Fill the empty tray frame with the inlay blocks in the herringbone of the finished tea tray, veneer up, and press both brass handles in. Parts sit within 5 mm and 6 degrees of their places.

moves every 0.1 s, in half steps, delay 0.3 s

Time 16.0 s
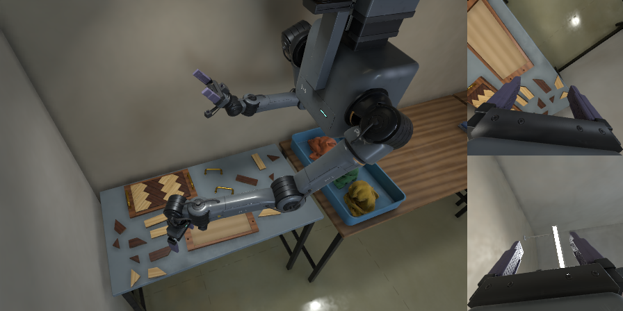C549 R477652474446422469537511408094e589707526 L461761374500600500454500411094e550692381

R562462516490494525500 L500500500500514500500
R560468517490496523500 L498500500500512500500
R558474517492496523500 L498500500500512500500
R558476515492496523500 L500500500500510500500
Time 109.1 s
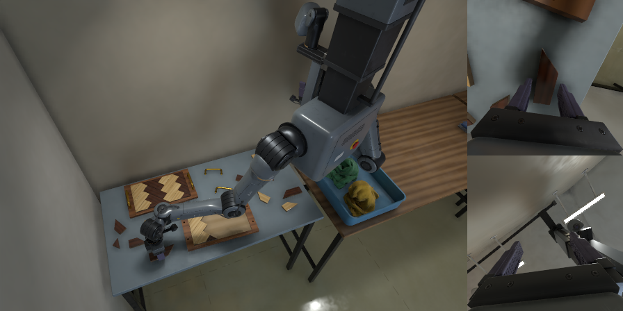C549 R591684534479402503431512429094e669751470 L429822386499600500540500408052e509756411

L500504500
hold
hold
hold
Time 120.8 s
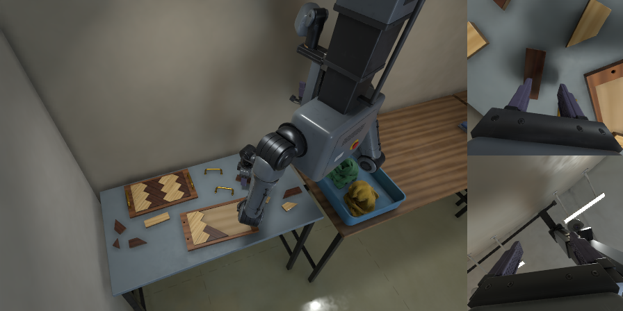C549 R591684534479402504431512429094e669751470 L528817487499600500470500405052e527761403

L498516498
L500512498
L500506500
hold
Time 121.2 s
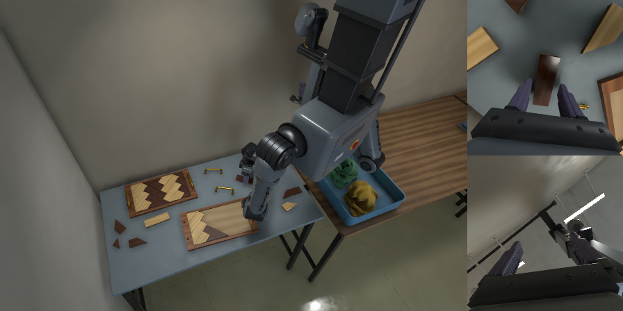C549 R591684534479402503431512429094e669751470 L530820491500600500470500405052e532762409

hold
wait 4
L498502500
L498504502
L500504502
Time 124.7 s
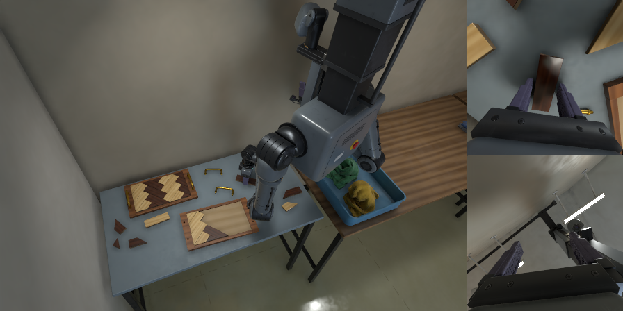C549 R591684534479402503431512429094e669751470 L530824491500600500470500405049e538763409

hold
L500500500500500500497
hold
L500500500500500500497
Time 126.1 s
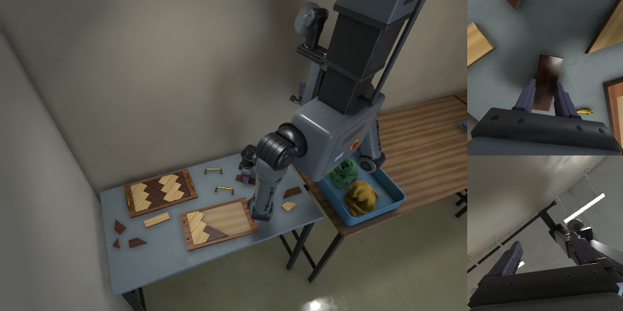C549 R591684534479402503431512429094e669751470 L530824491500600500470500405038e538763409

L500488500
L500482500
L495474493
L487464482500502500500
L474468461500504500500e454490469
L459486439500504500500
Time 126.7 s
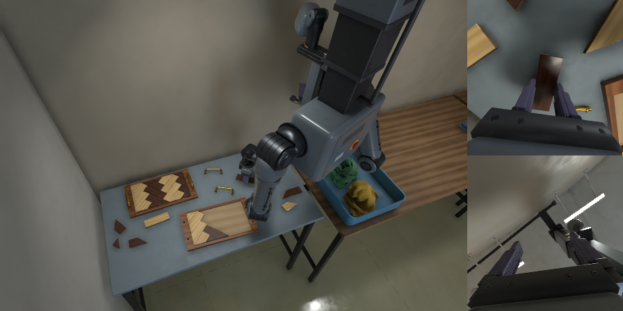C549 R591684534479402503431512429094e669751470 L530821491500600500470500405038e535762409

L451498428500506500500
L452502422500508500500
L452500422500508500500
L450496421500506500500
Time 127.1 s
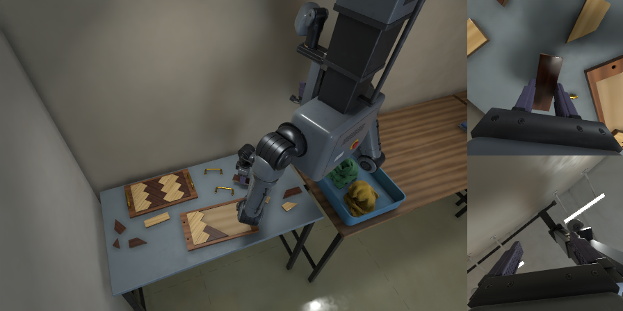C549 R591684534479402503431512429094e669751470 L524816483500600501468500405038e527761401

L450496421498506502500e530488450
L451498424498506502500
L451500428500506500500
L453502426500506500500e563494488
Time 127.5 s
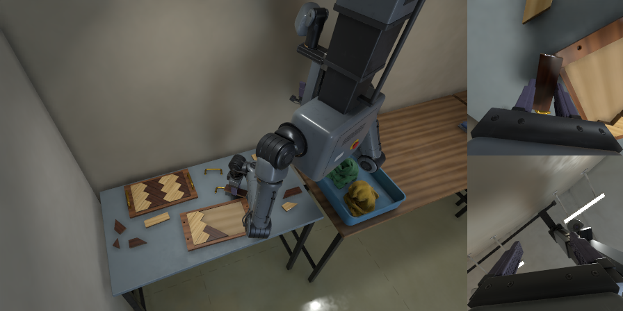C549 R591684534479402503431512429094e669751470 L513815465500600501463501407038e534758386

L453504422500506502500
L450504419500506502500
L453504424498506500500
L458502433498506500500
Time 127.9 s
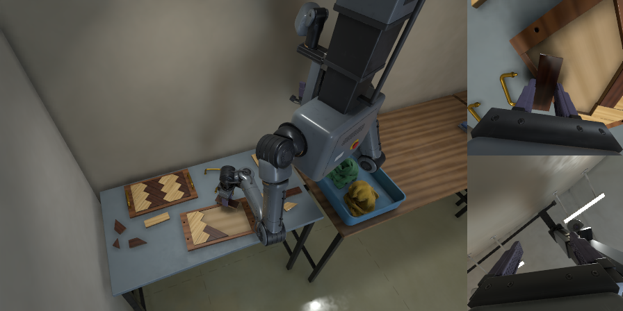C549 R592684534479402503431512429094e669751470 L502815448500600501458501409038e547756381

L464500448e515504521
L474502461500502502500
L480504475
L487506482
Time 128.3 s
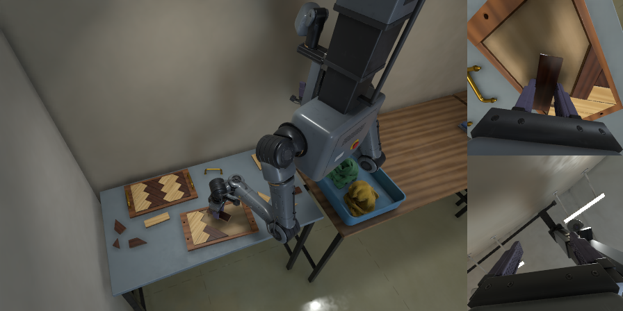C549 R592684534479402503431512429094e669751470 L492815431500600501454501411038e559756386

L492508489
L497508495
L500506500
hold
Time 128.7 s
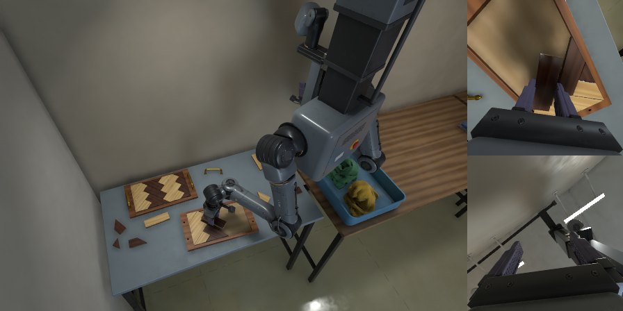C549 R592684534479402503431512429094e669751470 L487816425500600501453501412038e561757390

hold
hold
hold
hold
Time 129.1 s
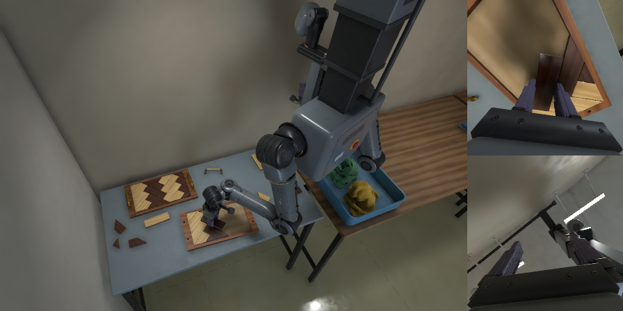C549 R591684534479402503431512429094e669751470 L487817424499600501453500412038e562757393

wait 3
L500500498
L500502498
L502504500
L502506500
L500506498
L500506500
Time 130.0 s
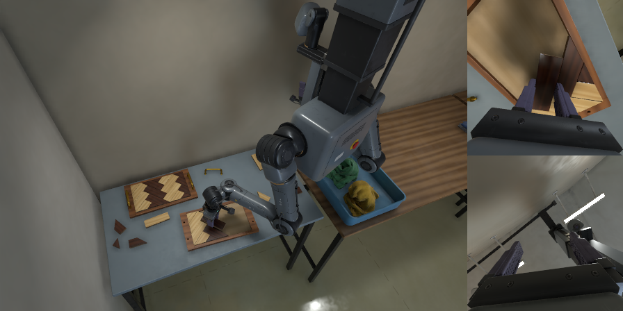C549 R591684534479402503431512429094e669751470 L487818424499600501453500412038e563757393

L500506500
L500504500
L500502500
L498502500
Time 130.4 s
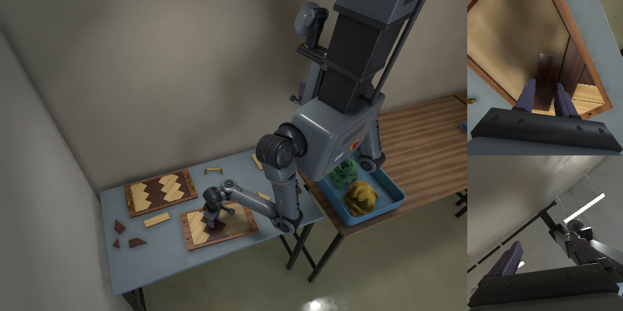C549 R591684534479402503431512429094e669751470 L487819424499600501453500412038e564758395

L496502497
hold
L498498500
hold
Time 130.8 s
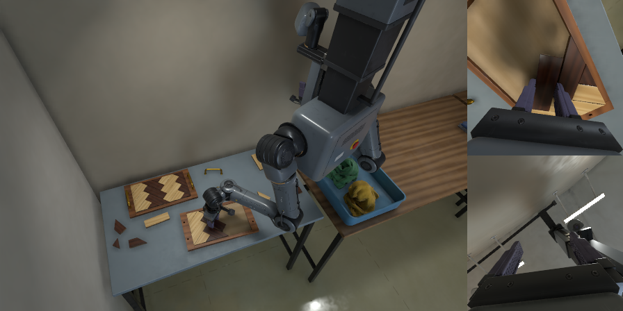C549 R591684534479402503431512429094e669751470 L487820423499600501453500412038e564758397

hold
hold
hold
hold
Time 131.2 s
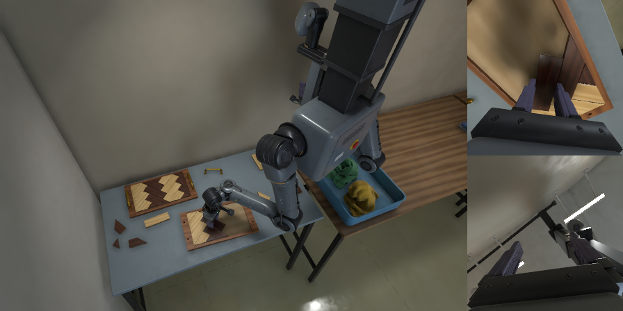C549 R591684534479402503431512429094e669751470 L486820423499600501453500412038e564758397

hold
hold
L498502498
L498504498
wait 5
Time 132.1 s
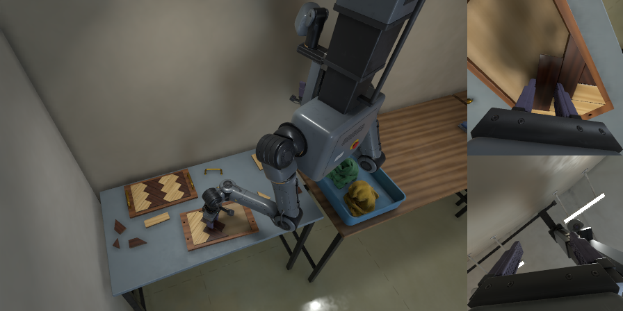C549 R592684534479402503431512429094e669751470 L486820423499600501453500412038e564758398

hold
hold
L500500500500498500514
hold
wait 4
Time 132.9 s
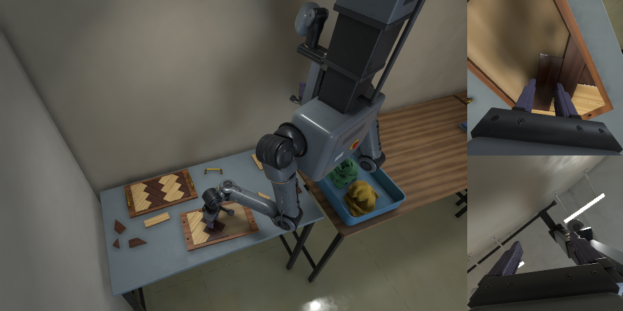C549 R591684534479402503431512429094e669751470 L486820423499600501454500411039e564758398

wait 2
L500496500
L500492500
L506484503
L514478514
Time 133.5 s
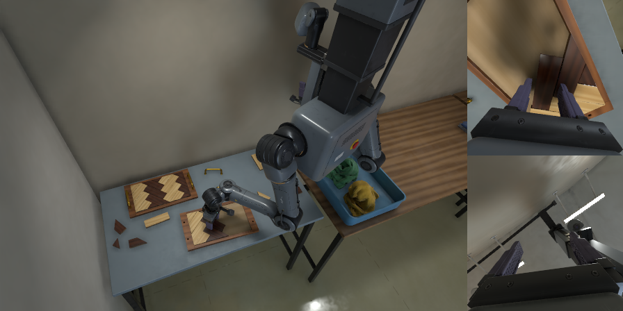C549 R591684534479402503431512429094e669751470 L486820423499600501454500411052e564758398

L533482537500494500500
L554492559500486500500
L566500567500480500500
L570504570500478498500
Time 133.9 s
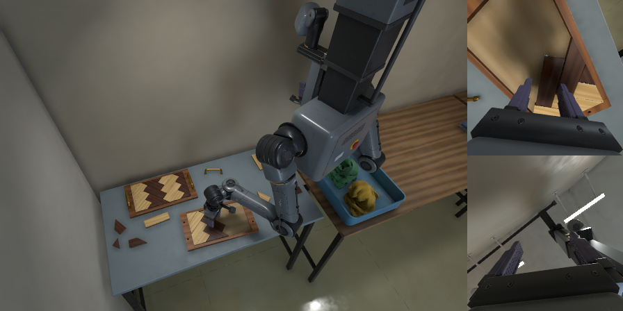C549 R591684534479402503431512429094e669751470 L489816426499600500455500411052e563757391

L573502566500478498500
L575500564502478500500e458496473
L582502557502478500500
L589502552502476498500
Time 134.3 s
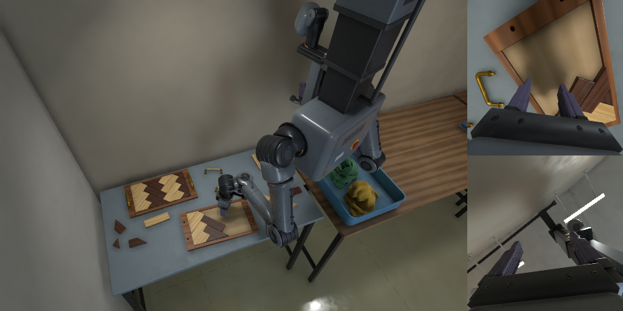C549 R592684534479402503431512429094e669751470 L503817440500600500468499405052e556755380

L590498546502476498500e426500497
L593496541502478498500e422498504
L594496533500478500500e424500522
L596498531500476498500
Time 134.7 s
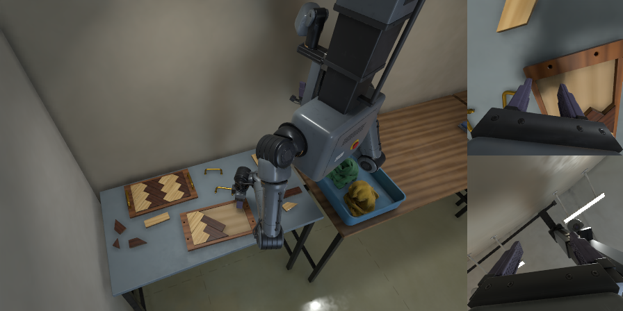C549 R592684534479402503431512429094e669751470 L522817452499600500486500401052e543754375

L596498533502476498500
L598498534502478498500
L595498529500478498500
L597500529500478498500
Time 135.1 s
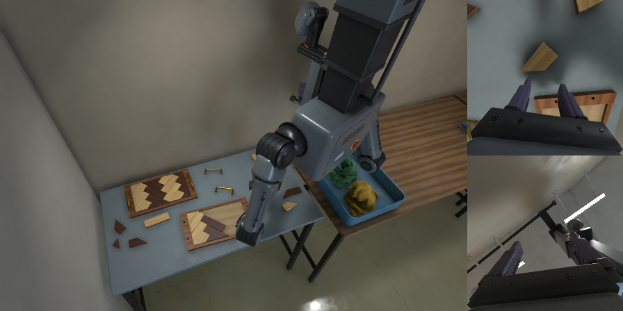C549 R591684534479402504431512429094e669751470 L543817459499600500504500400052e525754379

L601502526502478500500
L604500524502478500500
L599496526500480498500
L595494529500484498500
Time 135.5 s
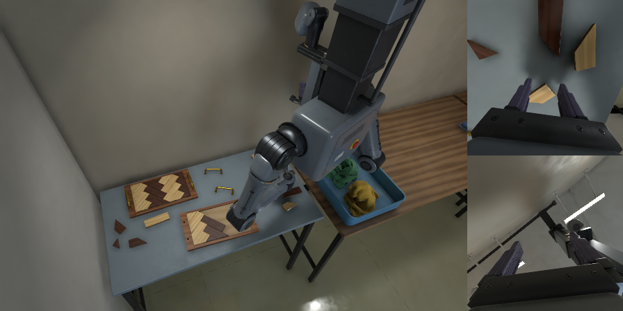C549 R591684534479402504431512429094e669751470 L565817464499600500521500402052e517757397

L575498524500490498500
L550504518
L525512508
L510518504
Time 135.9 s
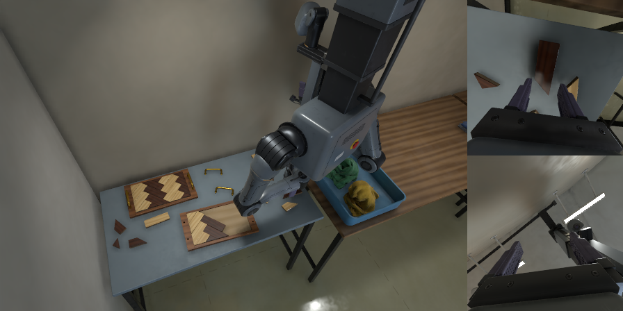C549 R592684534479402503431512429094e669751470 L586817470499600500534501406052e524760415

L502516502
L500510502
L500506502
L500502502
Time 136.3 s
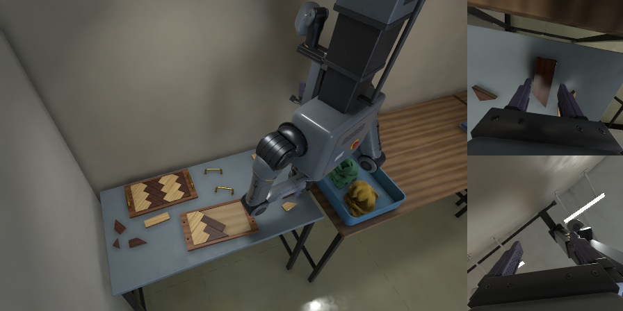C549 R591684534479402503431512429094e669751470 L591820471499600500535500406052e532762416

hold
hold
hold
hold
hold
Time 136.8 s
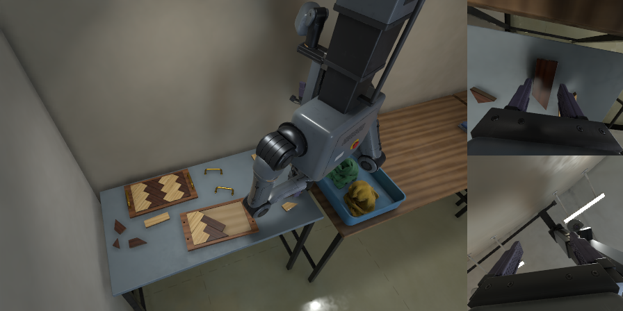C549 R591684534479402503431512429094e669751470 L591821472500600500535500406052e533762414

L500502502
L497504504
L497506506
L497508506
L499508506
L501506504
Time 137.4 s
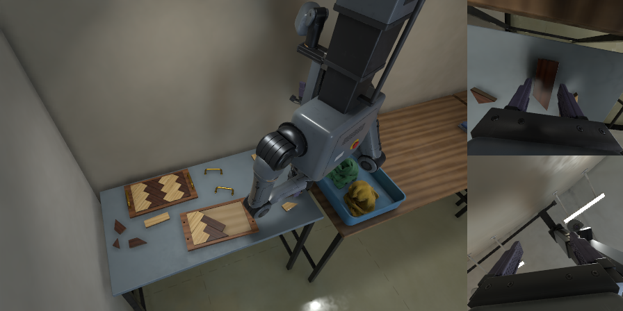C549 R591684534479402503431512429094e669751470 L591822472500600500535500406052e534762414

L502506502
L500506502
hold
hold
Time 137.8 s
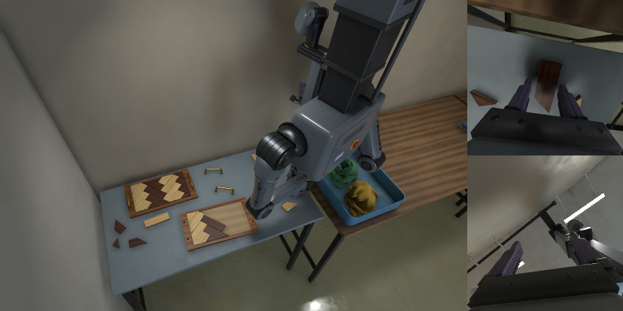C549 R591684534479402503431512429094e669751470 L590823473500600500535500406052e536762412

hold
hold
hold
L500500500500498500497
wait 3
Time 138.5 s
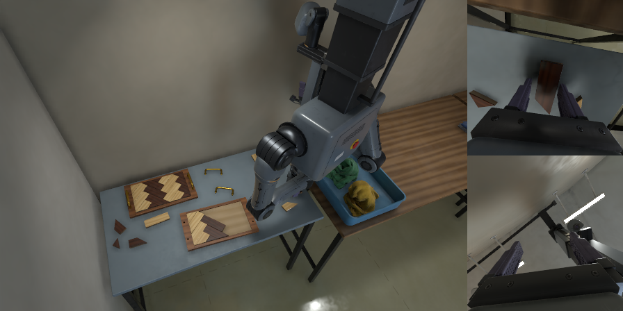C549 R591684534479402503431512429094e669751470 L590824473500600500534500406052e537762412

L500500500500502500497
hold
L500500500500500500497
hold
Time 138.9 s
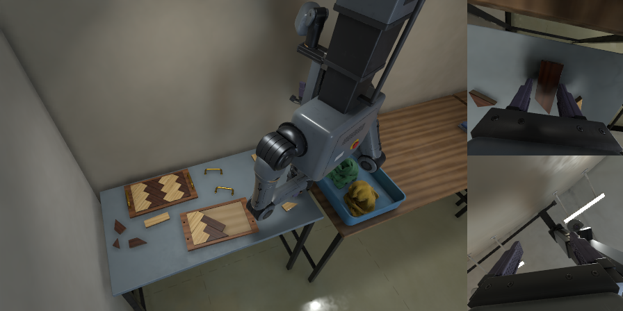C549 R591684534479402503431512429094e669751470 L590824473500600500535500406049e537762412

L500500500500500500497
hold
L500500500500500500497
hold
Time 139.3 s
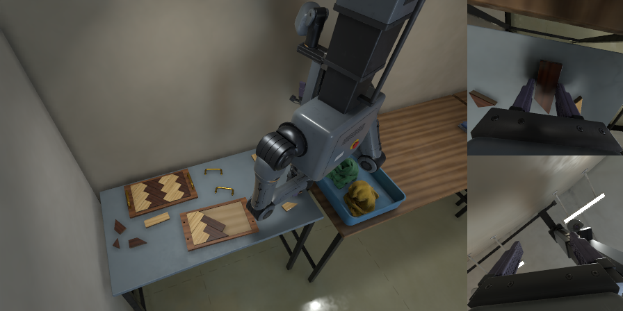C549 R591684534479402503431512429094e669751470 L590824473500600500535500406043e537762412

L500500500500500500497
hold
L500500500500500500497
L500500500500500500497
L500500500500500500497
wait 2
L500496498
L500492498
L500484500
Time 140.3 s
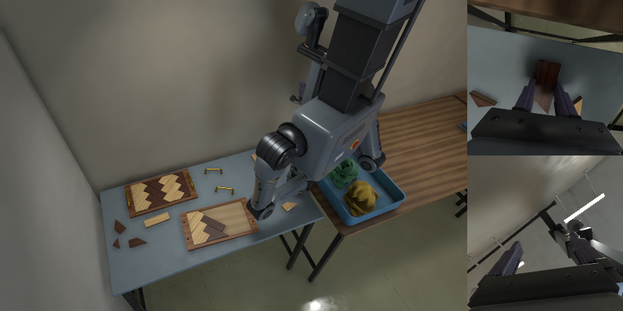C549 R591684534479402503431512429094e669751470 L590824473500600500535500406038e537762412

L498476498
L479468491500502500500
L456464483500508500500e430492519
L428476479500516500500
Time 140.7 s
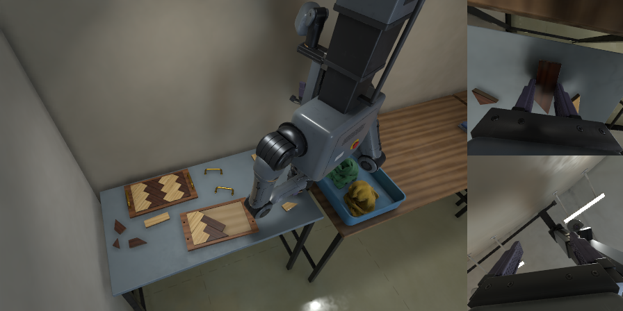C549 R592684534479402503431512429094e669751470 L590821473500600500535500406038e535762414

L410494478498522500500
L405504473498522500500
L405506471500524502500
L405502473500524502500
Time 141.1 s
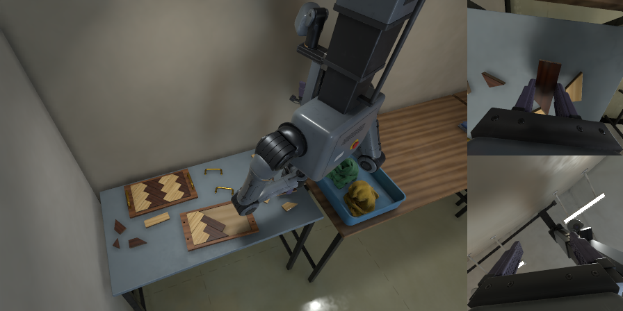C549 R591684534479402503431512429094e669751470 L578815470500600501526501403038e521760416

L405500475500524500500
L407500475500524500500
L407500473500524502500
L403500471502524502500
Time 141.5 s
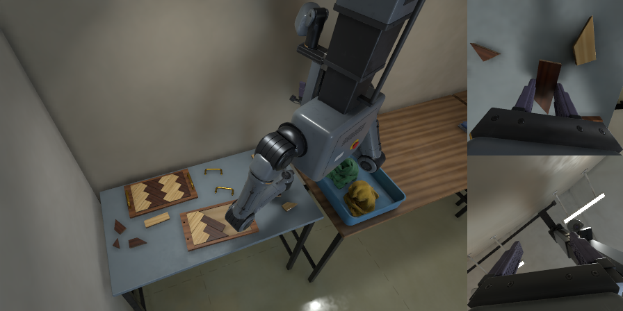C549 R591684534479402503431512429094e669751470 L557816464500600500508500400038e515757397

L402500468502524500500
L406502467500524502500e576496465
L407504471500522502500
L403500471500522502500
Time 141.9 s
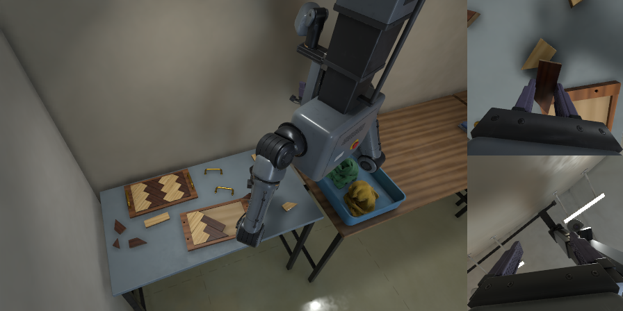C549 R591684534479402503431512429094e669751470 L536815457500600501489501401038e525754379

L405500463498524502500
L405502459500524502500
L407504459500522500500
L415506460498520500500
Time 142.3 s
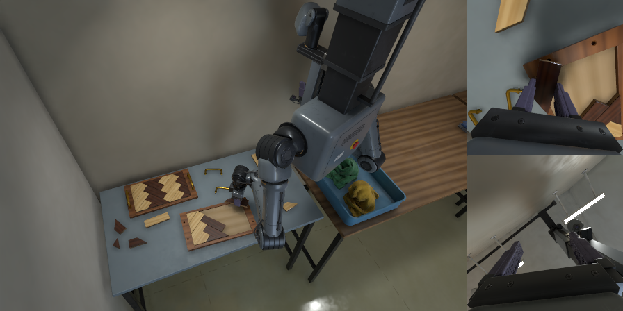C549 R592684534479402503431512429094e669751470 L515815450500600501472501404038e544754374

L421502463500518502500
L436500468500512502500e501512535
L457504475
L472506485
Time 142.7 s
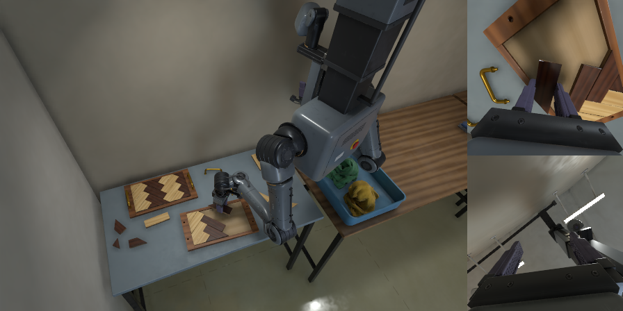C549 R592684534479402503431512429094e669751470 L494816441500600500456500410038e555756383

L485508494
L492506497
L498506498
hold
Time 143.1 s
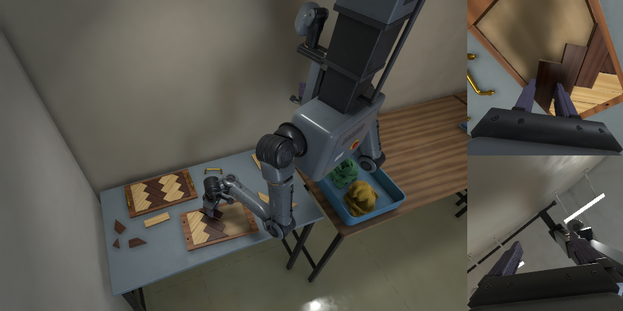C549 R591684534479402503431512429094e669751470 L485816436500600500452500412038e555758389

hold
L500500500
hold
hold
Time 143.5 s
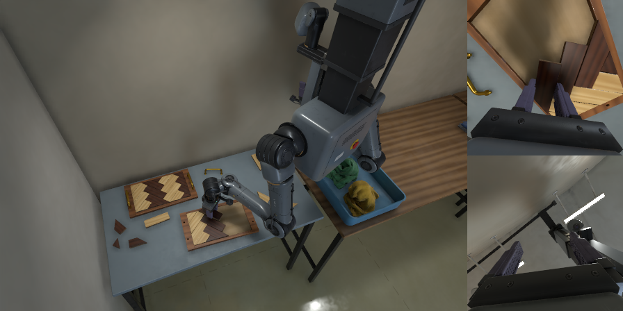C549 R591684534479402503431512429094e669751470 L485817435499600500453500412038e556758391

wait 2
L502500502
hold
L502502502500498500500
L504504503
L504506503
L502506500
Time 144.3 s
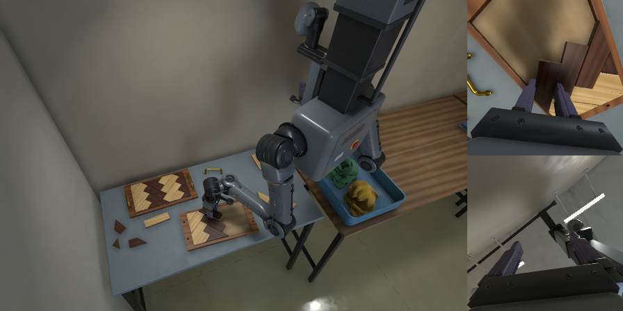C549 R591684534479402503431512429094e669751470 L485817435499600500453500412038e556758391

L500506498
hold
L498504500
hold
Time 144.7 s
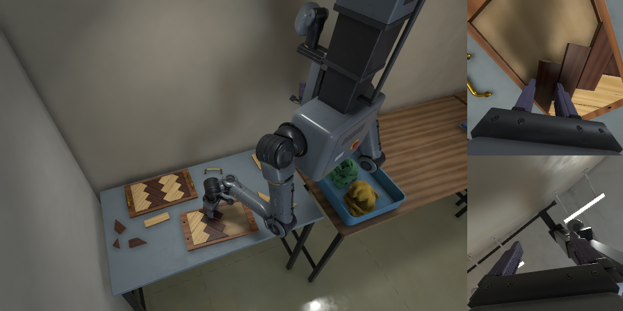C549 R592684534479402503431512429094e669751470 L486819436499600500453500412038e557758392

hold
L500502500
L498502502
hold
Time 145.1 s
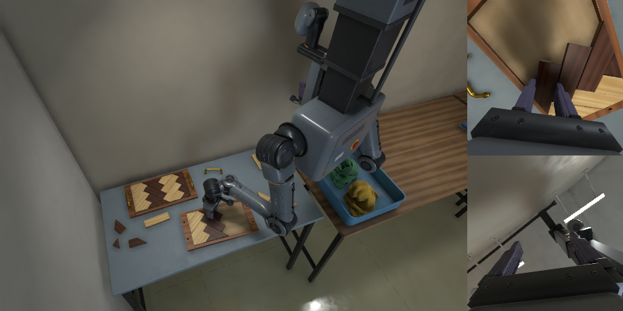C549 R591684534479402503431512429094e669751470 L486820436499600500453500412038e558759394

L498500502
L498500500
L496500499
L496500501
